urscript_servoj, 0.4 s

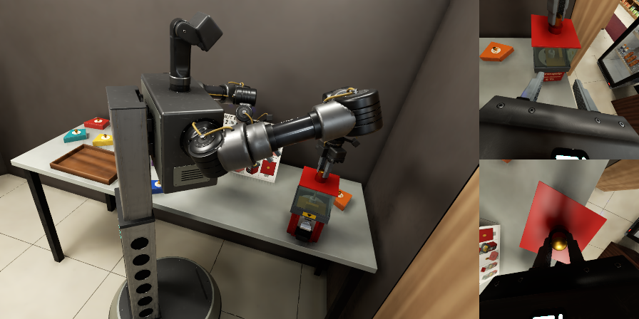R joints 119 26 -116 98 -74 24 165, 542 -222 296, 0 0 -100, -10 -100 0, 28. L joints 78 16 -73 136 -70 -42 -48, 419 -67 290, 39 -72 -57, -88 -48 0, 57. Torso joints 760. Base. Camera -173 -840 841, 42 74 -52, 90 -42 13
servoj([2.0697, 0.4509, -2.0220, 1.7131, -1.2957, 0.4111, 2.8837]) # right
rq_move(190) # right
servoj([1.3697, 0.2774, -1.2788, 2.3710, -1.2178, -0.7327, -0.8315]) # left
rq_move(122) # left
set_torso([0.760])
set_base([0.000, 0.000, 0.0000])

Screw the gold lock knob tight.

servoj([2.1083, 0.4339, -2.0922, 1.7252, -1.2280, 0.4340, 2.2892]) # right
rq_move(164) # right
servoj([1.3721, 0.2769, -1.2787, 2.3718, -1.2191, -0.7315, -0.8280]) # left
